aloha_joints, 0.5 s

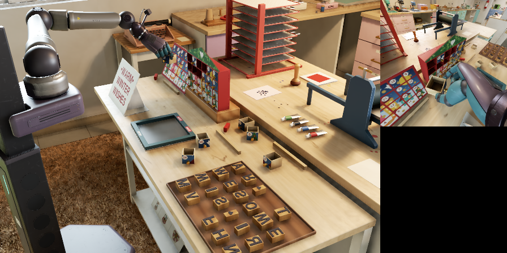R joints -66 79 -84 91 54 43 80, 651 78 216, 50 7 -86, 14 -99 0, 25, tips 15 19 125, 15 73 125, 6 45 63, -10 43 56, -22 42 51. Torso joints 752. Base. Camera -396 -1256 788, 58 66 -49, 74 -67 -3
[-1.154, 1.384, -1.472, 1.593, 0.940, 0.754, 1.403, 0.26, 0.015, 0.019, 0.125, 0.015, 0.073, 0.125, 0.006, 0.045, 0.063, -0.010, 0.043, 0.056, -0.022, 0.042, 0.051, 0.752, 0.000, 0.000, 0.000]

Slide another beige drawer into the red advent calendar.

[-1.101, 1.536, -1.579, 1.489, 0.868, 0.967, 1.824, 0.10, 0.016, 0.031, 0.123, 0.016, 0.061, 0.123, 0.006, 0.045, 0.063, -0.010, 0.043, 0.056, -0.022, 0.042, 0.050, 0.752, 0.000, 0.000, 0.000]
